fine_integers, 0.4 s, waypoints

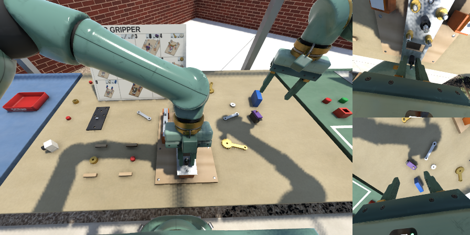R 504 -338 153, 0 0 -100, 50 87 0, 65. L 313 -34 66, -34 0 -94, 1 -100 0, 21. Base. Camera 184 -2 429, 62 -1 -78, -2 -100 0
50427,-33787,15336,8087,30355,-37,6476,31339,-3435,6588,30914,93,-5498,2085,0,0,0

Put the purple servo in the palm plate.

50666,-33718,12034,13044,28593,-45,6076,32177,-2085,10579,30947,89,-5249,2085,2,6,0
